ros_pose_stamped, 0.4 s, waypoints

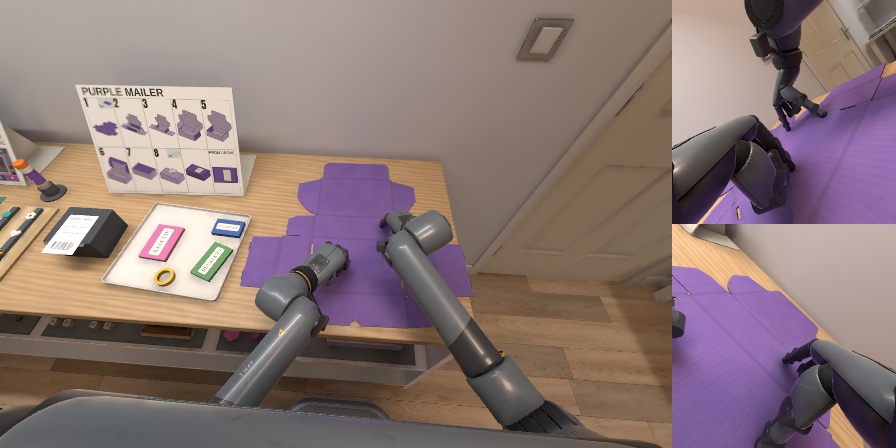R 550 -110 835, 1 0 -100, 98 20 1, 71, tips 18 -13 122, 29 106 124, 6 44 75, -13 40 67. L 468 16 835, 40 -26 -88, -73 48 -48, 0, tips 23 -44 80, 23 -46 123, 6 -44 75, -13 -40 67. Base. Camera 122 8 1484, 59 4 -81, 8 -100 0
right_pose: {position: {x: 0.5502, y: -0.1095, z: 0.8351}, orientation: {x: 0.633, y: 0.774, z: 0.004, w: 0.001}}
right_gripper: {position: 0.0714}
right_thumb: {thumb_x: 0.0178, thumb_y: -0.0132, thumb_z: 0.1219}
right_index: {index_x: 0.0290, index_y: 0.1057, index_z: 0.1236}
right_middle: {middle_x: 0.0056, middle_y: 0.0438, middle_z: 0.0752}
right_ring: {ring_x: -0.0131, ring_y: 0.0402, ring_z: 0.0668}
left_pose: {position: {x: 0.4680, y: 0.0160, z: 0.8355}, orientation: {x: -0.460, y: 0.853, z: -0.218, w: 0.117}}
left_gripper: {position: 0.0000}
left_thumb: {thumb_x: 0.0234, thumb_y: -0.0440, thumb_z: 0.0805}
left_index: {index_x: 0.0234, index_y: -0.0459, index_z: 0.1230}
left_middle: {middle_x: 0.0056, middle_y: -0.0436, middle_z: 0.0754}
left_ring: {ring_x: -0.0131, ring_y: -0.0404, ring_z: 0.0671}
base: {forward: 0.0000, left: 0.0000, turn_left: 0.000}

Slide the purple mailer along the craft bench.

right_pose: {position: {x: 0.5399, y: -0.1375, z: 0.8320}, orientation: {x: 0.632, y: 0.775, z: -0.001, w: 0.000}}
right_gripper: {position: 0.0696}
right_thumb: {thumb_x: 0.0165, thumb_y: -0.0121, thumb_z: 0.1218}
right_index: {index_x: 0.0291, index_y: 0.1041, index_z: 0.1244}
right_middle: {middle_x: 0.0056, middle_y: 0.0441, middle_z: 0.0751}
right_ring: {ring_x: -0.0130, ring_y: 0.0402, ring_z: 0.0672}
left_pose: {position: {x: 0.4588, y: -0.0099, z: 0.8307}, orientation: {x: -0.459, y: 0.856, z: -0.210, w: 0.111}}
left_thumb: {thumb_x: 0.0234, thumb_y: -0.0441, thumb_z: 0.0805}
left_index: {index_x: 0.0233, index_y: -0.0453, index_z: 0.1223}
left_middle: {middle_x: 0.0056, middle_y: -0.0436, middle_z: 0.0753}
left_ring: {ring_x: -0.0130, ring_y: -0.0404, ring_z: 0.0670}
base: {forward: 0.0000, left: 0.0000, turn_left: -0.001}
